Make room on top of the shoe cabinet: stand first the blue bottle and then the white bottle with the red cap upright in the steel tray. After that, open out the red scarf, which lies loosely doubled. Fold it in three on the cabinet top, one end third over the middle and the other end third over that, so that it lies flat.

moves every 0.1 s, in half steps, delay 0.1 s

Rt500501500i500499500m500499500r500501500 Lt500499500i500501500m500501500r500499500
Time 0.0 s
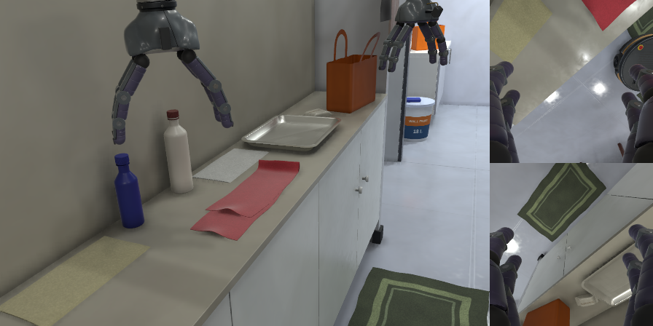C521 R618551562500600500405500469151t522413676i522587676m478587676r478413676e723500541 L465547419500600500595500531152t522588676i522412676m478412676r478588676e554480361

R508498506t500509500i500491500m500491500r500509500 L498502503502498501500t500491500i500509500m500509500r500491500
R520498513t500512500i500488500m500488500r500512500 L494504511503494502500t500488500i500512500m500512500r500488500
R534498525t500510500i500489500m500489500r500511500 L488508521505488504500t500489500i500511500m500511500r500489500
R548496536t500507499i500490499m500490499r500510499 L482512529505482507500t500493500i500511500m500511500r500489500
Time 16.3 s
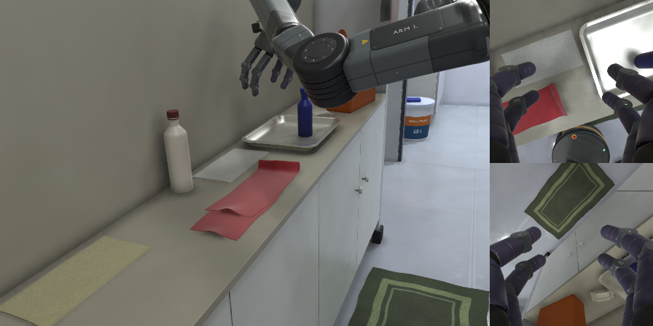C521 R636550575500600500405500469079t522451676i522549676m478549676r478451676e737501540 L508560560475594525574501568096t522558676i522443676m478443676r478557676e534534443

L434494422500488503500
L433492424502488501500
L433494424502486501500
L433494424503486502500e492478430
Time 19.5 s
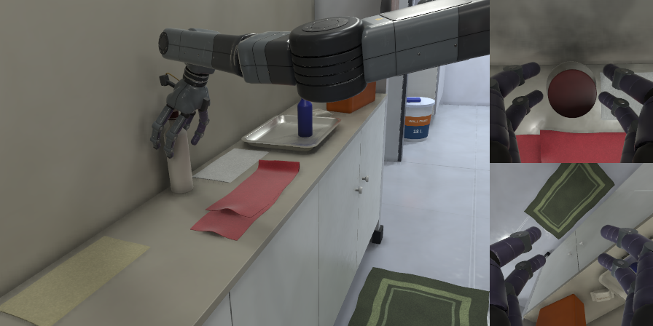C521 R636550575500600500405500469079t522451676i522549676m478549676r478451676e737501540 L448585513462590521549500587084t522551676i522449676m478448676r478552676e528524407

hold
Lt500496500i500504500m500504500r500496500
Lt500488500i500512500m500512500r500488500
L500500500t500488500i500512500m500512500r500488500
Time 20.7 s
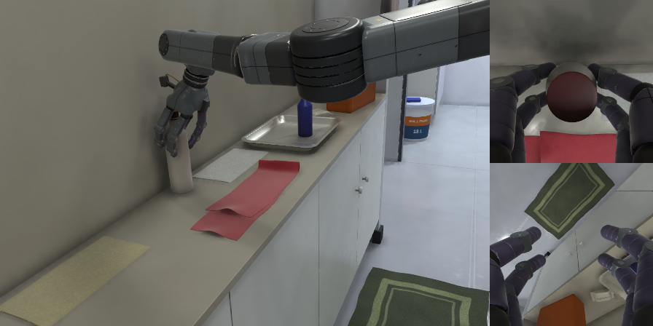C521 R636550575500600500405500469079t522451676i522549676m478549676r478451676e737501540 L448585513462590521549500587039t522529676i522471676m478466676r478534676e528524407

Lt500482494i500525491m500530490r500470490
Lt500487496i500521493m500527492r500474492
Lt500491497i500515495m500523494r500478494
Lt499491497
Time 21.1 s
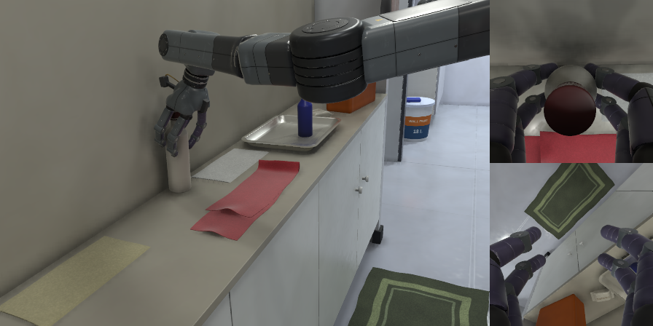C521 R636550575500600500405500469079t522451676i522549676m478549676r478451676e737501540 L448585513462590521549500587032t523525675i522474675m478468676r478532676e528524407

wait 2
L503486500
L506468499
L510448500
L519438508
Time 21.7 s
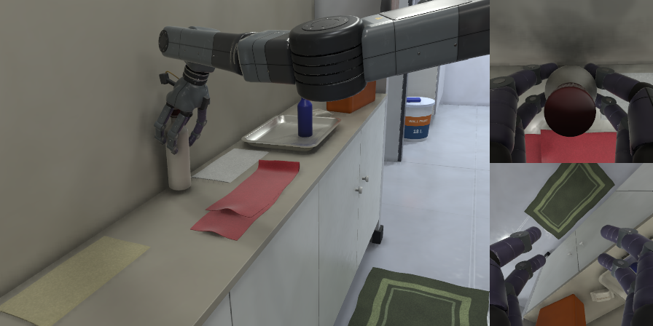C521 R635550575500600500405500469079t522451676i522549676m478549676r478451676e737501540 L449582513462590521549500587032t523525675i522474675m478467676r478532676e528522407

L536444531498504499500
L551460558498510499500t499489496i500518494m500525492r500475492
L562480577498512499500t499487495i500520493m500528490r500472491
L565494585498512499500t500485494i500523491m500531489r500470489
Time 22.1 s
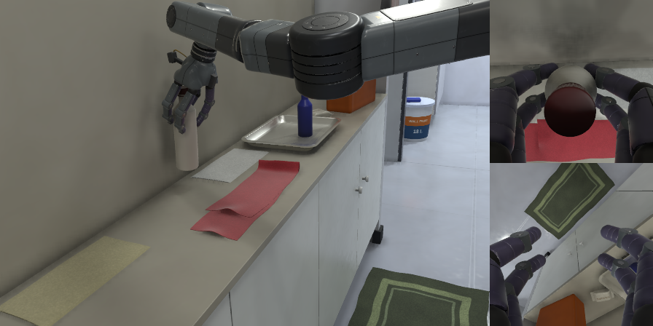C521 R636550575500600500405500469079t522451676i522549676m478549676r478451676e737501540 L456571519463590523552500585032t523525675i522474675m478467676r478532676e528523410

L564498587500512500500i500523492
L565498585500512500500m500530489r500470490
L567498583500514500500t499486495r500471490
L565498585500514500500
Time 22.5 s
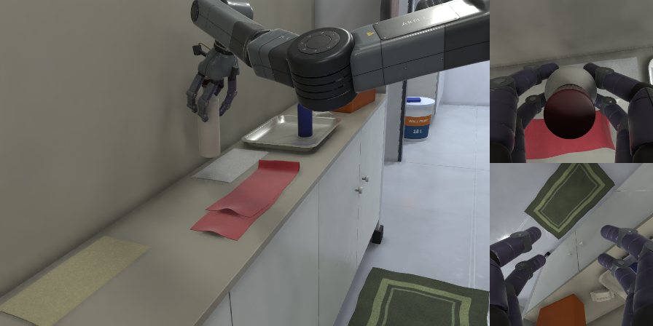C521 R636550575500600500405500469079t522451676i522549676m478549676r478451676e737501540 L470570538466591525560500580031t523524674i522474675m478468676r478532676e529530423

L564500584500512500500
L562498585500512500500
L565498585500512500500
L567498583500512500500
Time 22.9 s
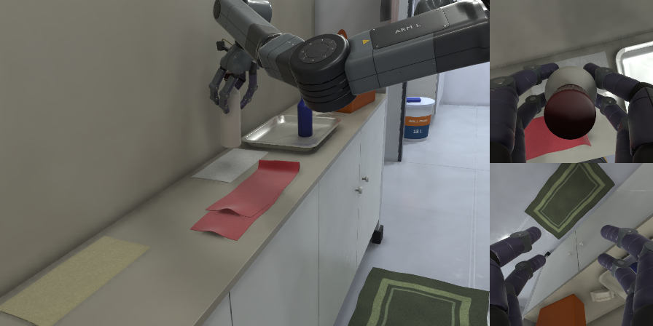C521 R636550575500600500405500469079t522451676i522549676m478549676r478451676e737501540 L485570557469591528567501574031t523524675i522474675m478468676r478532676e532534438

L564498584500514500500
L564498584501514498500
L565498585501512498500e536502574
L564498584500512500500
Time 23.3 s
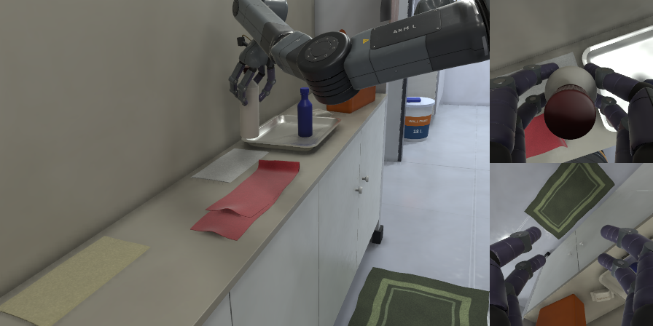C521 R636550575500600500405500469079t522451676i522549676m478549676r478451676e737501540 L499570575472591530574500567031t523524675i522474675m478468676r478532676e538534454

L564498584500512500500
L560500578500512500500
L550512563500510500500
L536522544502508501500
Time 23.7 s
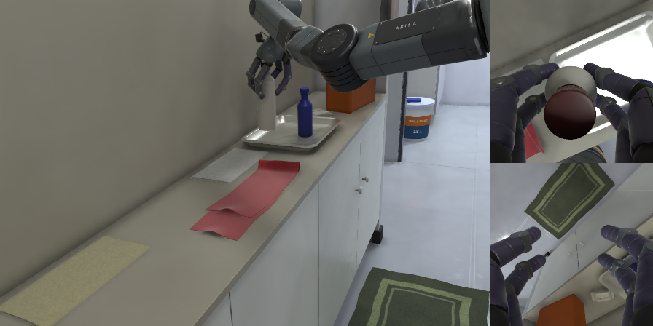C521 R636550575500600500405500469079t522451676i522549676m478549676r478451676e737501540 L513570594476592532580500560031t523524675i522474675m478468676r478532676e548532470

L519528525
L505528507
L500516500501500498500
hold
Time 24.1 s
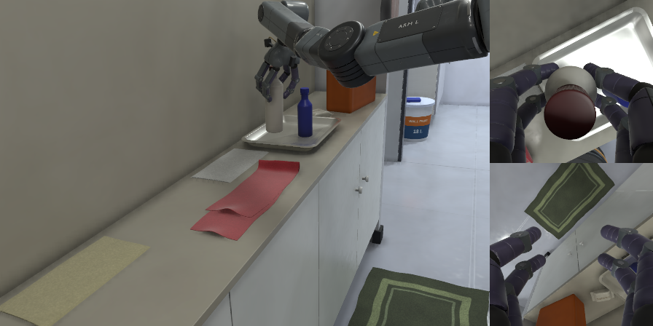C521 R636550575500600500405500469079t522451676i522549676m478549676r478451676e737501540 L518576600477592533582501557031t523524675i522474675m478468676r478532676e552532475

L501498498
hold
L500500500
L500508500
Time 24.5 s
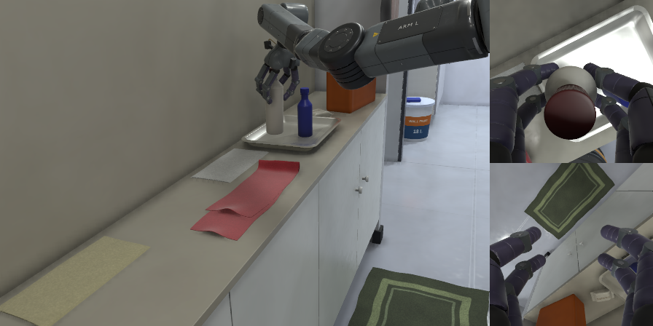C521 R636550575500600500405500469079t522451676i522549676m478549676r478451676e737501540 L518576600477592533582500557031t523524675i522474675m478468676r478532676e552532475

L500518500
L500524500
L500526500
L501526498
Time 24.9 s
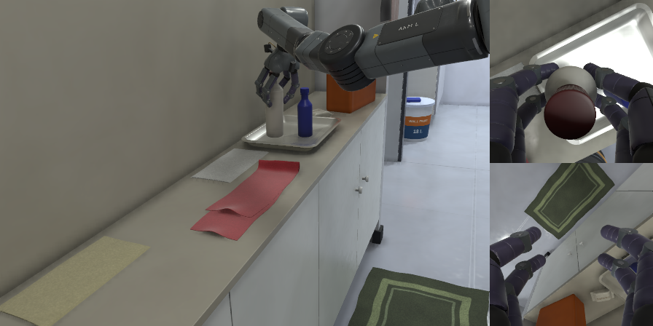C521 R636550575500600500405500469079t522451676i522549676m478549676r478451676e737501540 L518580600477592533582500557031t523524675i522474675m478468676r478532676e552534475

L501520498
L500510500
Lt499487496i501522493m501530490r501471490
Li501522493m501530490r501471490
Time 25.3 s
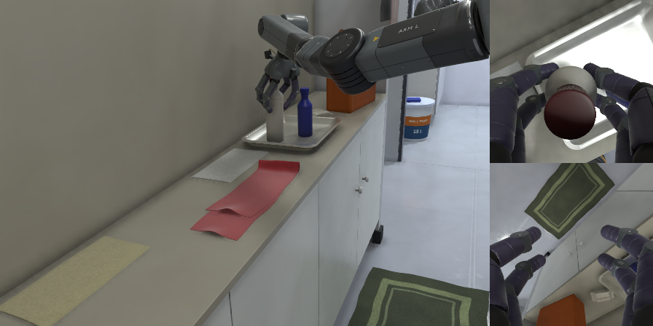C521 R636550575500600500405500469079t522451676i522549676m478549676r478451676e737501540 L518584600477592533582500557031t523524675i522474675m478468676r478532676e552535474

Li501522493m501530490r501471490
Lt499490497i501516495m501523493r501477493
Lt500496499i500506498m500508498r500492498
Lt500501500i500499500m500499500r500501500
Lt500502500i500498500m500498500r500502500
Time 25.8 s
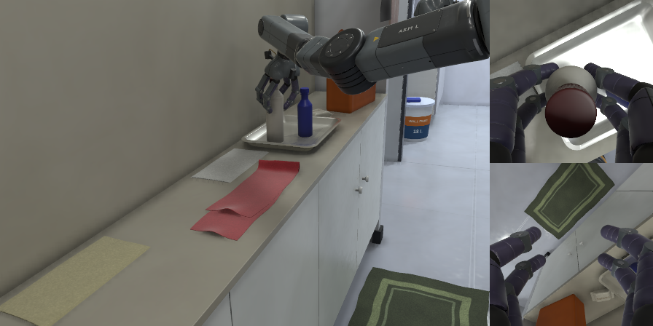C521 R636550575500600500405500469079t522451676i522549676m478549676r478451676e737501540 L518584600477592533582500557032t523525675i522474675m478467676r478533676e552535474

Lt500503500i500497500m500497500r500503500
Lt500504500i500496500m500497500r500503500
Lt500507500i500494500m500496500r500504500
Lm500499500r500501500
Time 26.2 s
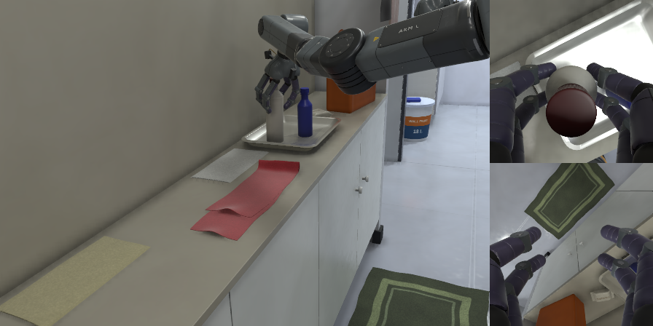C521 R636550575500600500405500469079t522451676i522549676m478549676r478451676e737501540 L518584600477592533582500557041t523530675i522470675m478463676r478537676e552535474

Li500496501m500502500r500498500
Lt499502501
L501498498t499506501i500494501m500497500r500503500
L502486497t499510500i500490500m500491500r500509500
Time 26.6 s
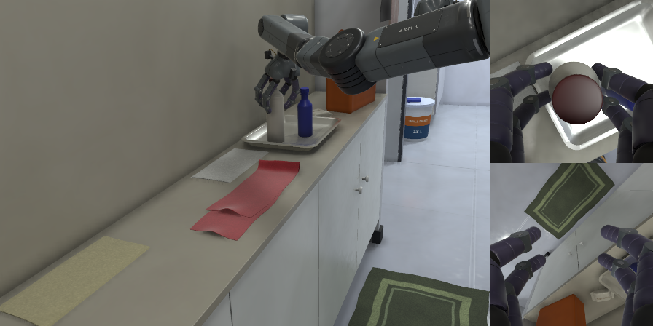C521 R636550575500600500405500469079t522451676i522549676m478549676r478451676e737501540 L518584600477592533582500557051t522535676i522465676m478464676r478536676e552535474

L502472494r500508500
L506450492m500495500
L510434487e492488497
L511416486e492484497
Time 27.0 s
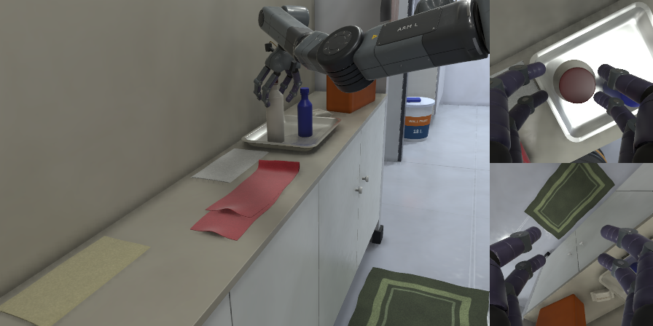C521 R636550575500600500405500469079t522451676i522549676m478549676r478451676e737501540 L519578599477592533582500557069t522544676i522456676m478456676r478544676e551534473

L511408480t500496500i500504500m500504500r500496500
L508404473498498499500t500488500i500512500m500512500r500488500
L506414464498496499500t500488500i500512500m500512500r500488500
L495448448498484496500t500497500i500505499m500505499r500495499
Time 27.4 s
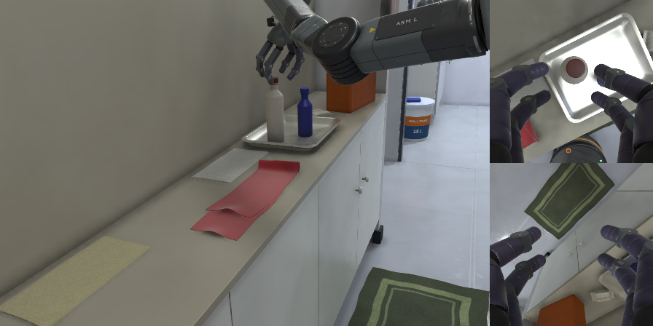C521 R636550575500600500405500469079t522451676i522549676m478549676r478451676e737501540 L521556594477592533582500558055t522536676i522462676m478463676r478537676e548529472

L485486435499470492500t500491498i500514497m500514497r500486497
L477512426500464490500t500497499i500504499m500504499r500496499
L472522419499464492500t500491498i500512497m500512497r500488497
L472524416497464490500t500503502i500496502m500495502r500505502e476526440
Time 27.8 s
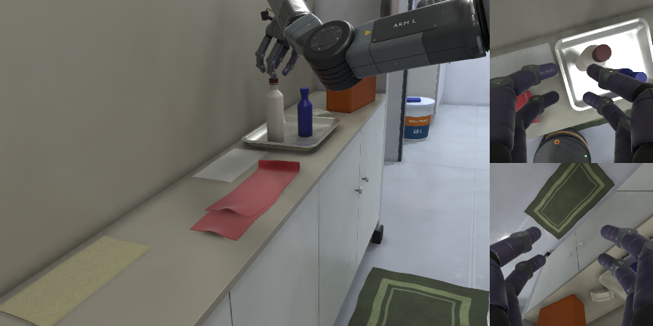C521 R636550575500600500405500469079t522451676i522549676m478549676r478451676e737501540 L518554579475593529567495574037t522529675i522473674m478473674r478527674e542530463

L473524418499464489500t500503502
L475526419499464489500m500493502
L473526418499464492500
L473526415499464492500
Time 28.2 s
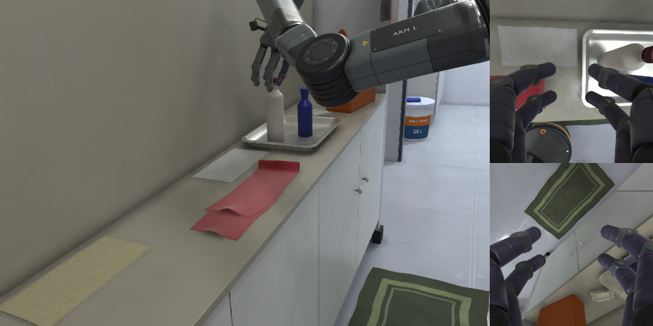C521 R636550575500600500405500469079t522451676i522549676m478549676r478451676e737501540 L512559561475594522545491589042t522531676i522469676m478469676r478531676e536535449

L473526415497464490500
L473524418499464489500
L473524418499466489500
L472524416497466490500e489496433
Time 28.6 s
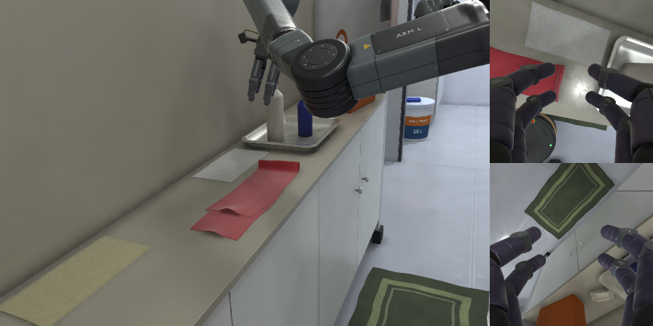C521 R636550575500600500405500469079t522451676i522549676m478549676r478451676e737501540 L506564542476596516519489598043t522531676i522469676m478468676r478532676e532536434

L472524416499464492500e491492431
L473526418500464490500
L473524418499464489500
L474522420497466490500
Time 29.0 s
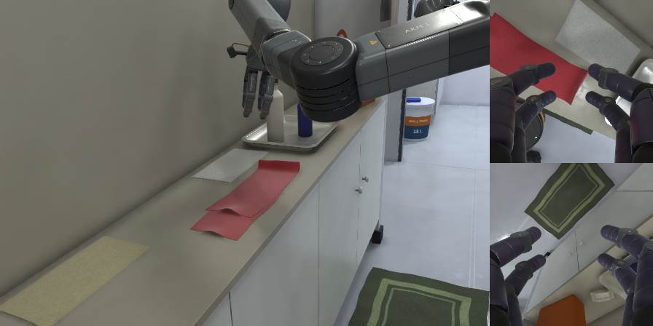C521 R636550575500600500405500469079t522451676i522549676m478549676r478451676e737501540 L500569524479597510492488599043t522531676i522469676m478468676r478532676e529533418

L474520426499468492500
L480518435501474493500
L484514446499478494500
L486512453499480494500
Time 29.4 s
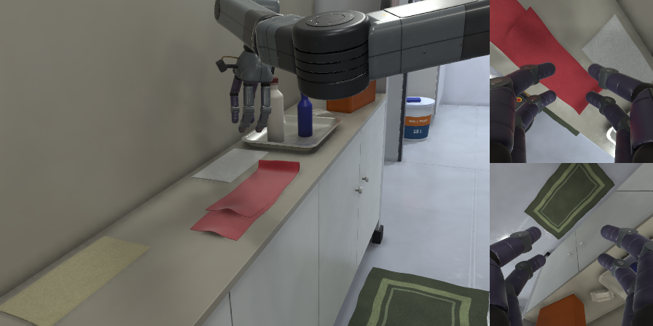C521 R636550575500600500405500469079t522451676i522549676m478549676r478451676e737501540 L495574509483598506469489594043t522531676i522469676m478468676r478532676e528521403

L485512455501480493500e505388471
L482514445501476493500e514392473
L476516430501472493500e520406468
L474520420500468490500e524422470
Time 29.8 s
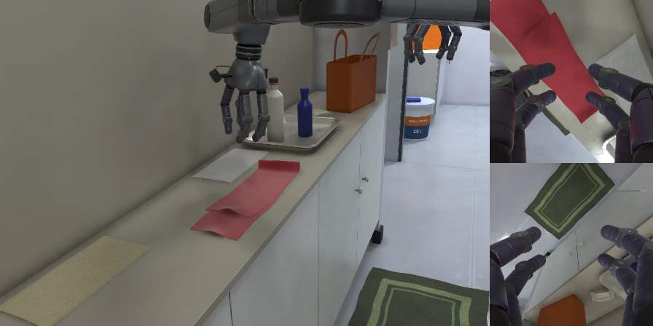C521 R636550575500600500405500470079t522451676i522549676m478549676r478451676e737501540 L491577497486599503453491588043t522531676i522469676m478468676r478532676e530499396

L472522416500466490500
L472524416500466490500
L472522419502466491500
L474524420500464490500
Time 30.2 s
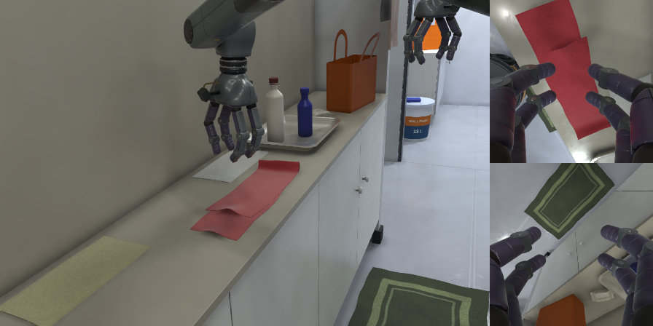C521 R636550575500600500405500469079t522451676i522549676m478549676r478451676e737501540 L485582479492600501431494572043t522531676i522469676m478468676r478532676e535484389

L475528422499464492500
L478538431501468493500
L481548444501474493500
L487556462499484494500
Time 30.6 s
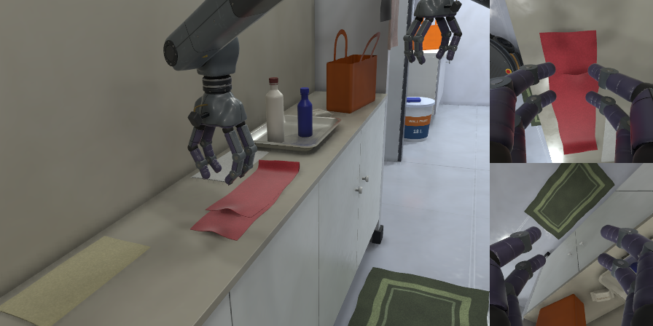C521 R636550575500600500405500469079t522451676i522549676m478549676r478451676e737501540 L480590463499600500415499552043t522531676i522469676m478468676r478532676e538480385

L493560477
L499552489
L501536496
L500518500
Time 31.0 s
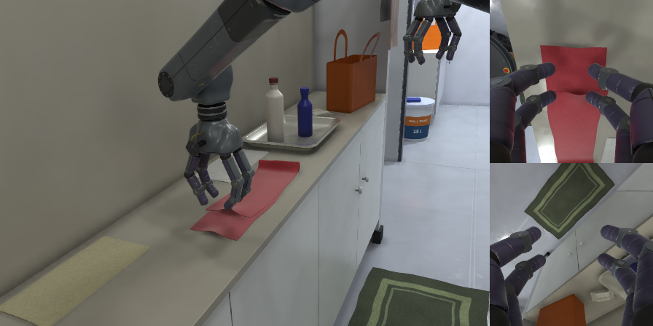C521 R636550575500600500405500469079t522451676i522549676m478549676r478451676e737501540 L479601459501600500412501548043t522531676i522469676m478468676r478532676e536483386

hold
hold
hold
hold
L499512504
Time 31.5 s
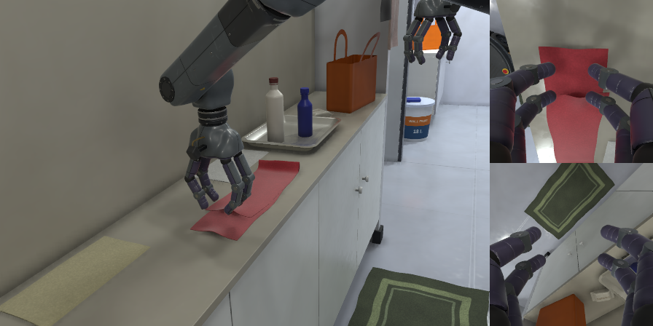C521 R636550575500600500405500469079t522451676i522549676m478549676r478451676e737501540 L479603459500600500412500548043t522531676i522469676m478468676r478532676e536484386

L497526508500502500500
L495540509
L497546510
L499540504
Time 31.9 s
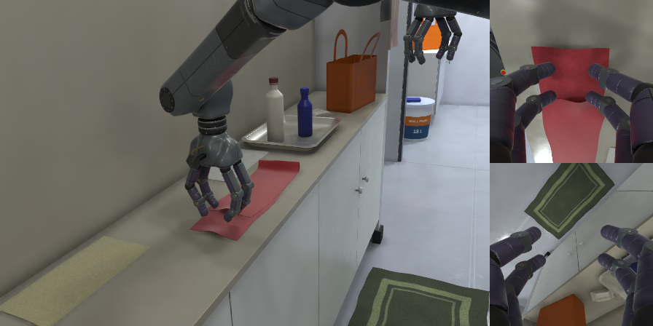C521 R636550575500600500405500469079t522451676i522549676m478549676r478451676e737501540 L478609460501600500413501549043t522531676i522469676m478468676r478532676e534488388

L502528501500502503500
L501514498
L501504498500500500500
Li500499500
